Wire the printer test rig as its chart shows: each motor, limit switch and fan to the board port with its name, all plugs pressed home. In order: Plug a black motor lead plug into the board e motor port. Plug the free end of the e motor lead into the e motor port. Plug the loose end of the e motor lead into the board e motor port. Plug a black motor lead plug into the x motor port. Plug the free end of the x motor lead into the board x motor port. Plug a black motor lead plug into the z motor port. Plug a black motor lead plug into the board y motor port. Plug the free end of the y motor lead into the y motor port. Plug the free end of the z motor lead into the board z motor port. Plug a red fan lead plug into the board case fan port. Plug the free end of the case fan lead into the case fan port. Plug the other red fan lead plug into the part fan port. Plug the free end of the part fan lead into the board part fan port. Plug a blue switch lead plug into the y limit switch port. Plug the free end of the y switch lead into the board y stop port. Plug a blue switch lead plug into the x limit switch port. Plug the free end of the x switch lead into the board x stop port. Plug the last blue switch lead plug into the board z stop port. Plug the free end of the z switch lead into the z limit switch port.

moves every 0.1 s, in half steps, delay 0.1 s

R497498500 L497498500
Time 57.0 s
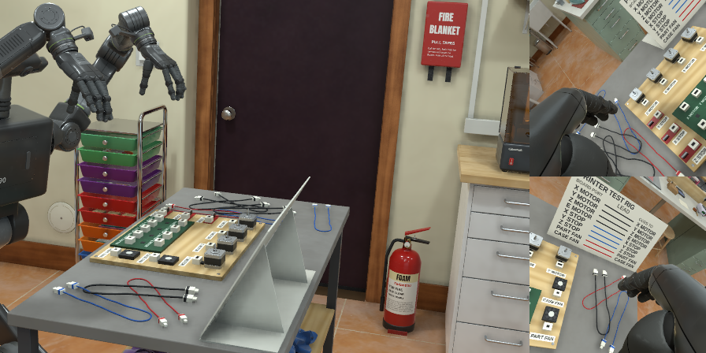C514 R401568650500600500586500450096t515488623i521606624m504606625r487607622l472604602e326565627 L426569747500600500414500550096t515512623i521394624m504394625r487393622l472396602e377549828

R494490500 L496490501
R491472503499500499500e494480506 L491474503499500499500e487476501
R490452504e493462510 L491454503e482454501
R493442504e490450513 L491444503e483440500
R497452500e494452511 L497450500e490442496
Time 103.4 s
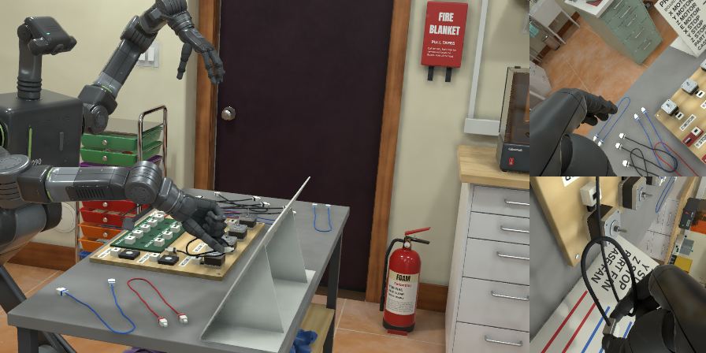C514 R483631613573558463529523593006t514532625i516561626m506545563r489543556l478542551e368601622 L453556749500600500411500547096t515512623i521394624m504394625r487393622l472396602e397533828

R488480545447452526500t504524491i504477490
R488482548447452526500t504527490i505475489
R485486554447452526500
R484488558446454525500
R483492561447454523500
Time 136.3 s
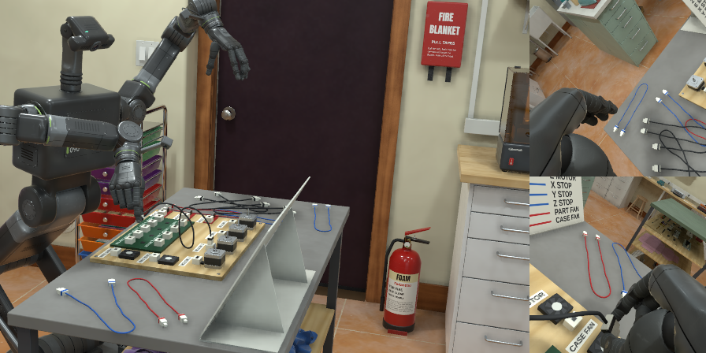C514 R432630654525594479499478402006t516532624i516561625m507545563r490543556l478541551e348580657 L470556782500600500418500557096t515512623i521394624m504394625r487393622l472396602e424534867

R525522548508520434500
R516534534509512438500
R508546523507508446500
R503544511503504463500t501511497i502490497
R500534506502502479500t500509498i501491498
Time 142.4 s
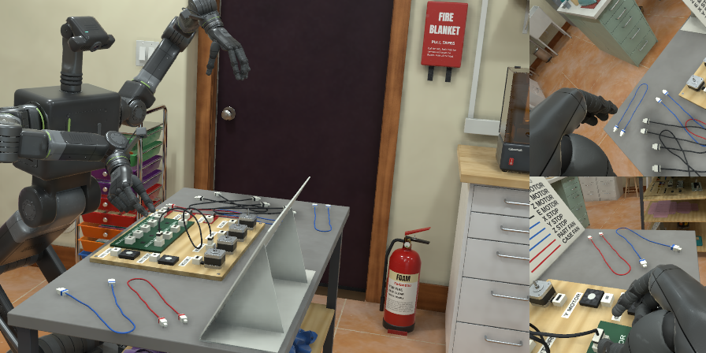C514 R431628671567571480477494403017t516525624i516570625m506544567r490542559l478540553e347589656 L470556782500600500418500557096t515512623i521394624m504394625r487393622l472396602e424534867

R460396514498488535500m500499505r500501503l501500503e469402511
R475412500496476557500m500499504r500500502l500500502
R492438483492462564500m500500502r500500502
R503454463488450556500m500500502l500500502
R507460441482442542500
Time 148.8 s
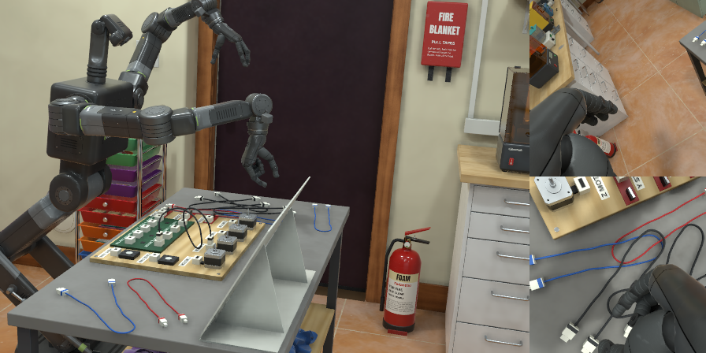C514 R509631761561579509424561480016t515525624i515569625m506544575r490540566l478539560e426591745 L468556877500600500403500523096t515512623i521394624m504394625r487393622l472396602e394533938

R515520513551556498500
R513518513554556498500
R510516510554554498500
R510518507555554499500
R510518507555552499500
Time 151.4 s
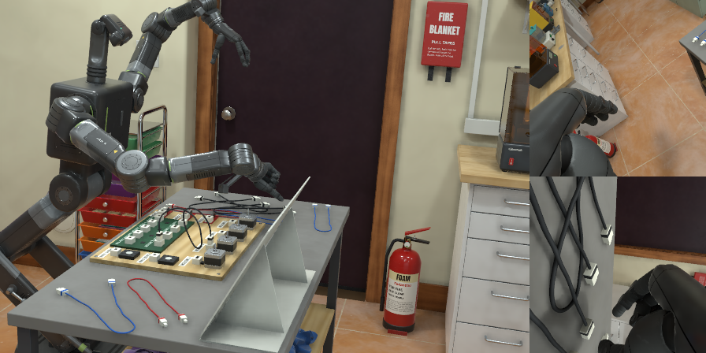C514 R516645767574565517478500598016t515525624i515569625m506544575r490540566l478539560e413623732 L468556876500600500403500523096t515512623i521394624m504394625r487393622l472396602e394533938

R521536507
R513530504
R506520500499502499500
hold
R497502500
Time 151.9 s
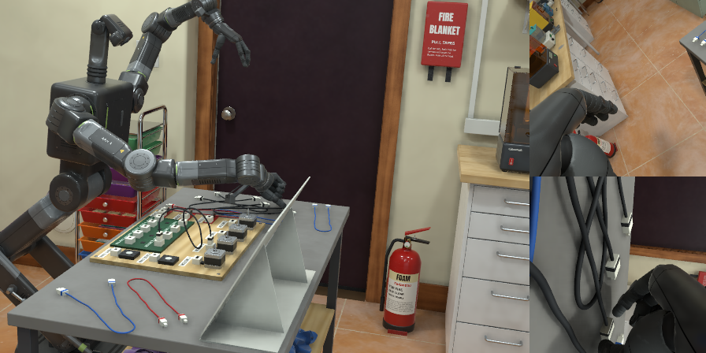C514 R521653769574565516479500598016t515525624i515569625m506544575r490540566l478539560e417623738 L468556877500600500403500523096t515512623i521394624m504394625r487393622l472396602e394533938

hold
Rt500503500i500498500
Rt500505500i500496500
hold
Rt500504500i500495500
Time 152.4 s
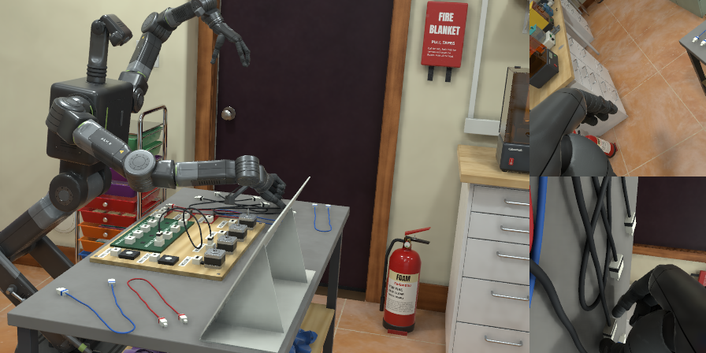C514 R521654769574565516479500598013t515528624i515567625m506544575r490540566l478539560e416624738 L468556877500600500403500523096t515512623i521394624m504394625r487393622l472396602e394533938

Rt500504500i500495500
Rt500504500i500495500
Rt500504500i500495500
R499488499t501503499i501495499l500500499
R499474499t501512496i502487495m500500497r500500497l500500498
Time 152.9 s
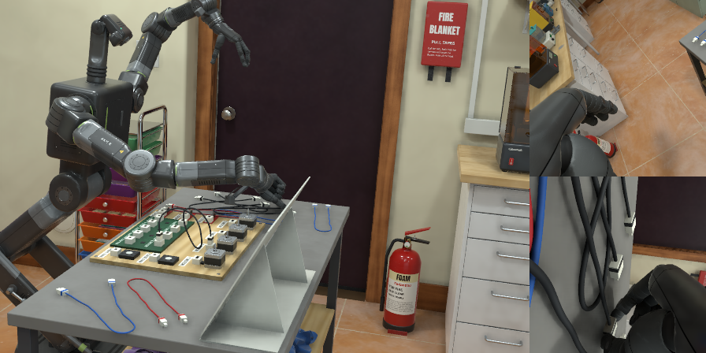C514 R520654769574565516479500598007t515531625i515563626m506544575r490540566l478539560e416624738 L468556877500600500403500523096t515512623i521394624m504394625r487393622l472396602e394533938

R500452500t503520492i504479491l501500497
R497438500t501514496i502488496m500500497r500500497
R497440500t501510497i501491497m500500497r500500497l501501497
R497454500m500500497r500500497
R499476499m500500497l501500498
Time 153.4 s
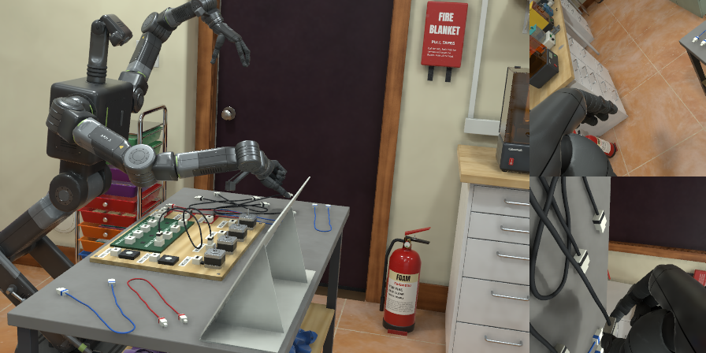C514 R521642769574565516479500598006t515532624i515561625m506544571r490540562l479540556e417619736 L468556877500600500403500523096t515512623i521394624m504394625r487393622l472396602e394533938

Rm500500497r500500497l500500498
hold
Rm500500497r500501497l500500498
hold
R496490499494496500500m500500497r500501498l500501498
R494480497484488498500
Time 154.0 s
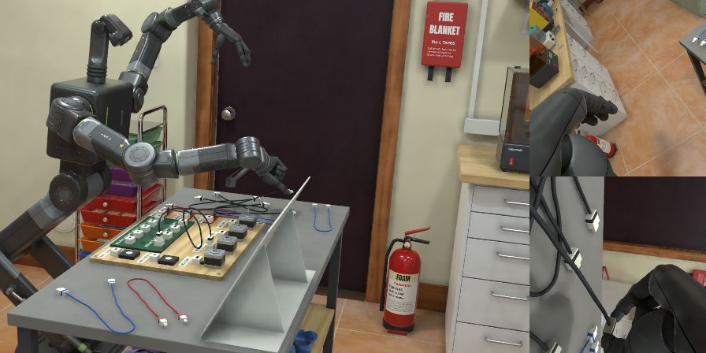C514 R521640769574565516479500598006t515532624i515561625m507544566r490541558l479540553e417618736 L468556876500600500403500523096t515512623i521394624m504394625r487393622l472396602e394533938

R489468489469478497500m500501497r500501498
R478464474453466495500
R467464457445458495500t501511497i502489497r500501499l500501499
R457468444441456496500r500502499
R452474433442456498500t501514496i502487496
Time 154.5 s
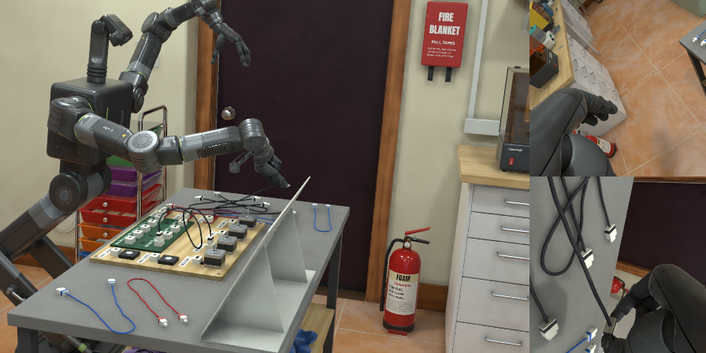C514 R517634764573567512459529586006t515532624i515561625m507545563r490542556l478541551e420607735 L468556877500600500403500523096t515512623i521394624m504394625r487393622l472396602e394533938

R446476427445456498500t501516495i502485495
R442480420446456499500t502519494i503482493
R441482416446458499500t502520493i503480492
R439484414449460499500t503523492i504478491
R436484414450460501500
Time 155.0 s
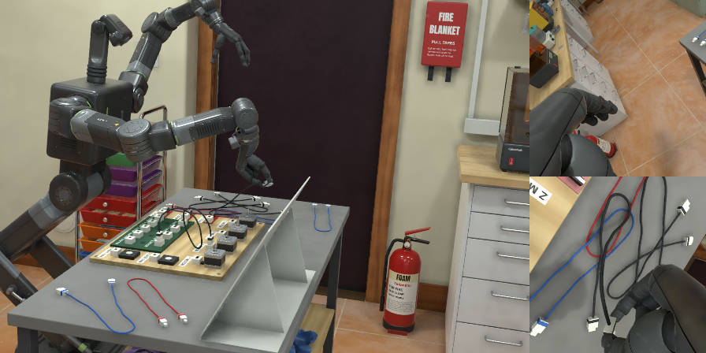C514 R504629745571570506435563542006t515532624i515561625m507545563r490543556l478542551e414598726 L468556876500600500403500523096t515512623i521394624m504394625r487393622l472396602e394533938

R436484414450460503500
R436484414450460503500
R438484413450458503500
R439486417450458503500
R442486420449456505500
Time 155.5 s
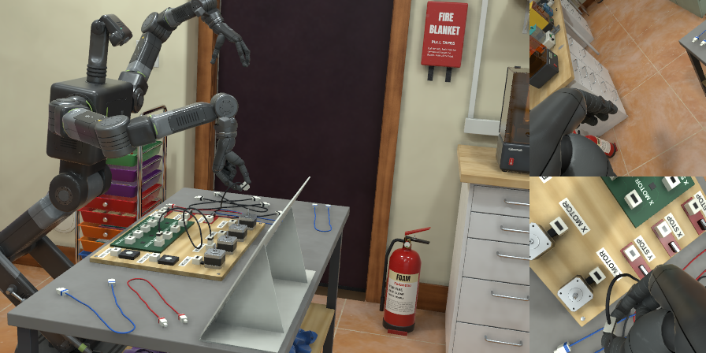C514 R488625723569572501429569487005t515533624i515561625m507545563r490543556l478542551e401594713 L468556876500600500403500523096t515512623i521394624m504394625r487393622l472396602e394533938

R446488427448454506500
R450488434446452508500
R456488443443452508500
R464492451442450509500
R474500459443448510500
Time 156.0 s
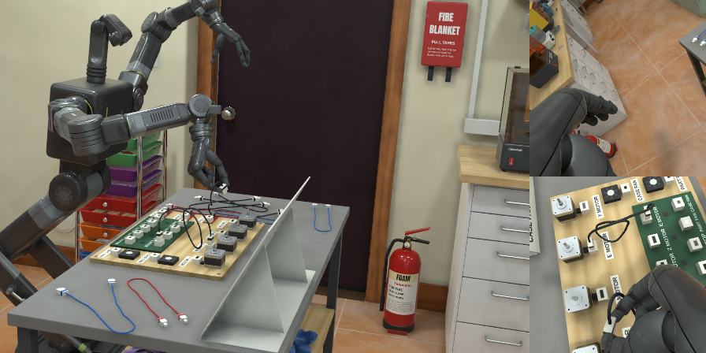C514 R475623704566575494443546432005t515533624i516561625m507545563r490543556l478542551e385592703 L468556876500600500403500523096t515512623i521394624m504394625r487393622l472396602e394533938

R485512464446450510500
R496530467450454509500t502523491i504476490
R510554470463464508500
R524576476482482504500
R530574482
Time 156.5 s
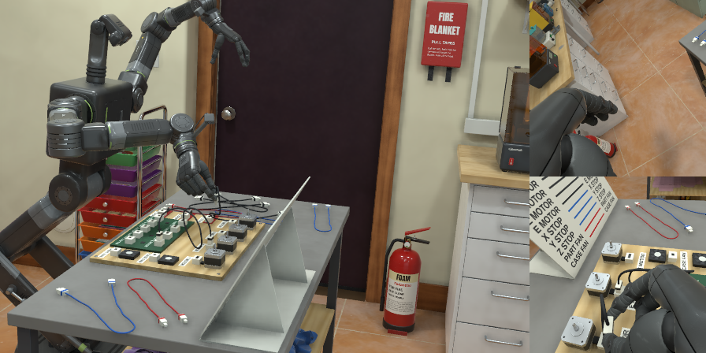C514 R472628695563576488476505403004t512534624i523560626m507545563r490543556l478542551e374595699 L468556876500600500403500523096t515512623i521394624m504394625r487393622l472396602e394533938

R526556489
R514528495t510520493
Rt511517495i494482492
Rt511510498i492489496
Rt511508499i493491497
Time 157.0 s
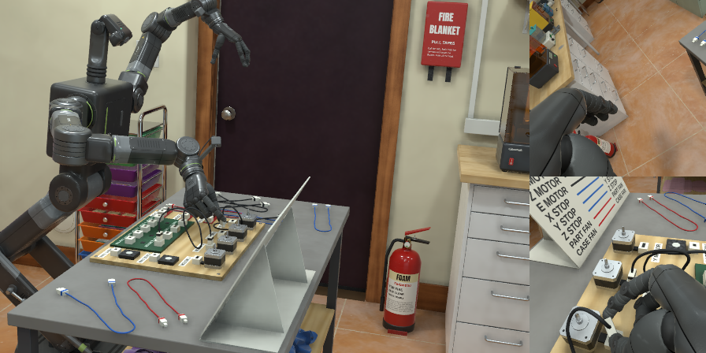C514 R477641692563576487478502402001t508536623i525558625m507545563r490543556l478542551e377599700 L468556876500600500403500523096t515512623i521394624m504394625r487393622l472396602e394533938

hold
Rt504511497
Rt499512496
hold
R497500500t497511497i501488496
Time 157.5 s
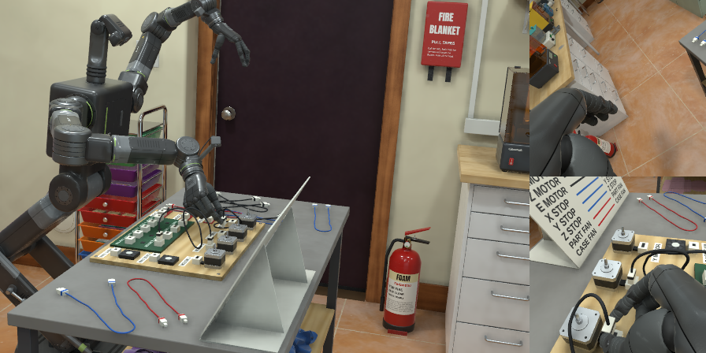C514 R477641692563576487478502402006t516532625i516561626m507545563r490543556l478542551e377599700 L468556876500600500403500523096t515512623i521394624m504394625r487393622l472396602e394533938

R496506499499500501500
R496510499
R496512499
R497510500t500512497i502488496
R500510500
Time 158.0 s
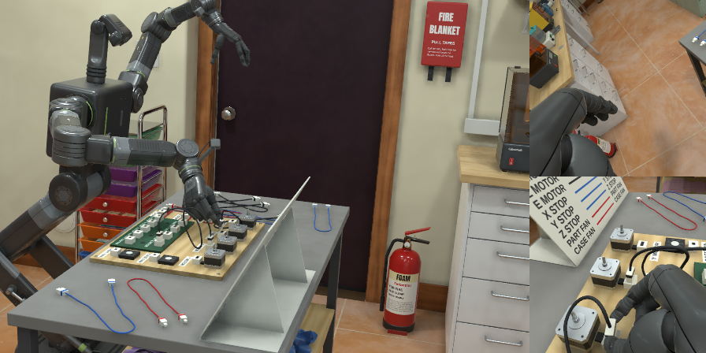C514 R476643691563577487478501402006t511531624i515560626m507545562r490543556l478542551e377599700 L468556876500600500403500523096t515512623i521394624m504394625r487393622l472396602e394533938

R500508500
R499508501t500514496i502486495
Rt500516495i503484494
Rt500519493i503481492
Rt500521492i504479491
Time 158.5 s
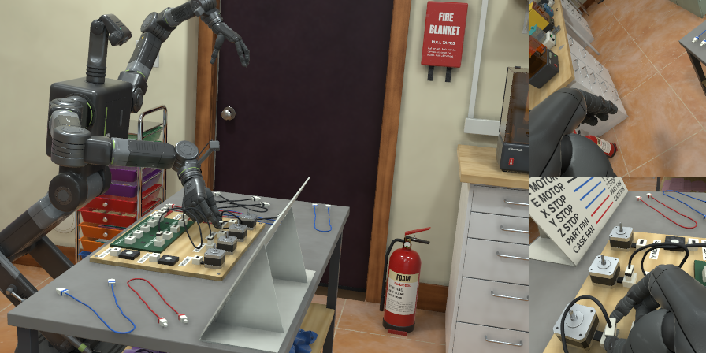C514 R476644691563576487478501402006t510532624i516560625m507545562r490543556l478542551e377600700 L467556876500600500403500523096t515512623i521394624m504394625r487393622l472396602e394533938

Rt500524491i503476490
R500502500i503477490
R500496500501502501500t504522492i498482492
R503496500504510501500t510521493
R506498503506520503500t513521494i502481491
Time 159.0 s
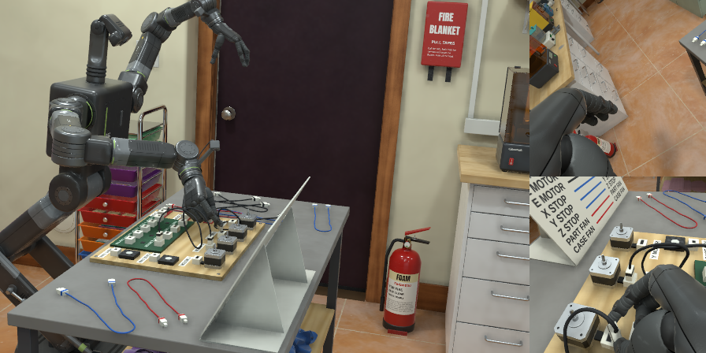C514 R476643691563576487477502403001t500534622i518556624m507545562r490543556l478542551e377600700 L468556876500600500403500523096t515512623i521394624m504394625r487393622l472396602e394533938

R506498503507524502500
R504498504507522502500t514521494i501482492
R503496503504514501500t513515496i498489495
R500496503t513507499i497495498
hold
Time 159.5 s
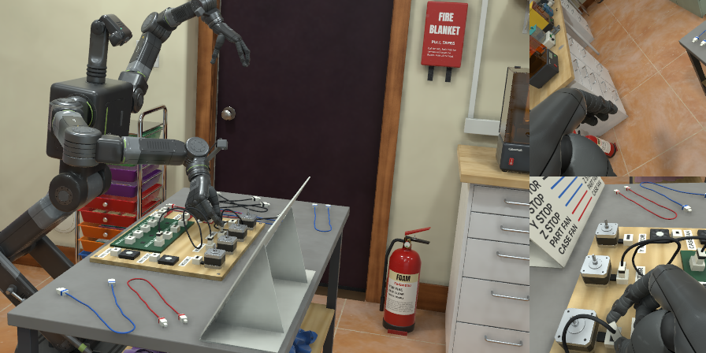C514 R477643691559578481462506408001t501535622i519557625m507545562r490543556l478542551e384600703 L468556876500600500403500523096t515512623i521394624m504394625r487393622l472396602e394533938

Ri501491497
Rt505511498
hold
hold
R500496500500506500500
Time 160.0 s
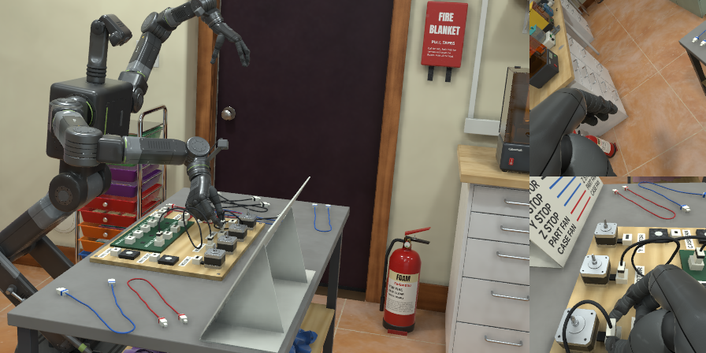C514 R477643692559578481462506408006t509532624i517560625m507545562r490543556l478542551e384600703 L468556876500600500403500523096t515512623i521394624m504394625r487393622l472396602e394533938

R500496500503514500500
R500496500504514501500e520492509
R499500501
R499504501
R499508501
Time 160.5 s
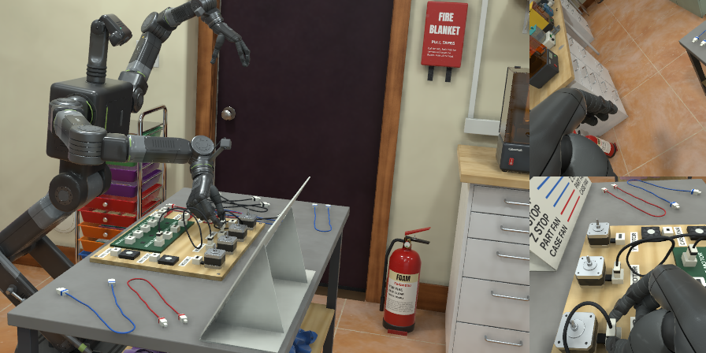C514 R477643691557579478455508411006t509532624i517560625m507545562r490543556l478542551e386599704 L468556876500600500403500523096t515512623i521394624m504394625r487393622l472396602e394533938

hold
R499504501
Rt503513496i501488496
Rt502516495i501485495
Rt503518494i502483493
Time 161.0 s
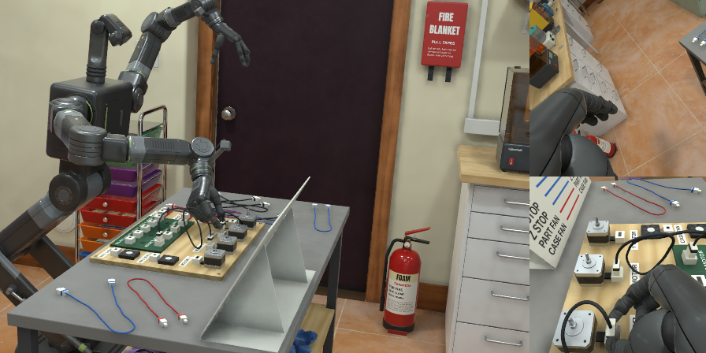C514 R477644691557579478455508411006t509532624i517560625m507545562r490543556l478542551e386599704 L468556876500600500403500523096t515512623i521394624m504394625r487393622l472396602e394533938

R499502499503500500500t504525491i503476490m500500501r499500501
R499504496513502499500t507536483i505466481
R499506496517502497500t508538481i505464479
R497512497513502499500t509539481i507463478
R499518499m500500499r500500499
